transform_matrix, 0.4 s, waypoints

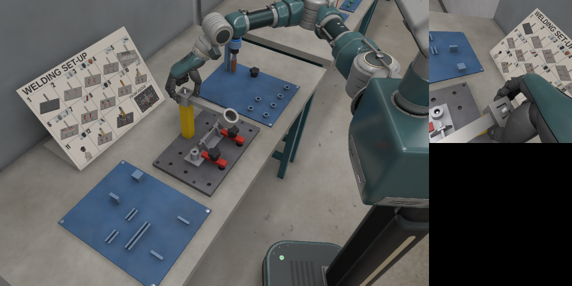R 526 -293 187, -5 19 -98, 99 17 -1, 39, tips 14 19 124, 24 71 125, 5 76 125, -10 43 56, -22 42 51. Base. Camera 399 471 860, 3 -65 -76, -100 -6 1
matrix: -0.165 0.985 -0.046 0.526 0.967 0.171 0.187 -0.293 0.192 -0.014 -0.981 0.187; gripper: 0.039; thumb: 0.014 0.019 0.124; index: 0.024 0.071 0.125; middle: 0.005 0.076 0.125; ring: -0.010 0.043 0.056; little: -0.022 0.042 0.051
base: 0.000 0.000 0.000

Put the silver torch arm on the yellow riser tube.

matrix: -0.164 0.985 -0.051 0.526 0.967 0.171 0.188 -0.293 0.194 -0.018 -0.981 0.186; gripper: 0.044; thumb: 0.014 0.016 0.124; index: 0.024 0.074 0.126; middle: 0.005 0.078 0.125; little: -0.021 0.042 0.051
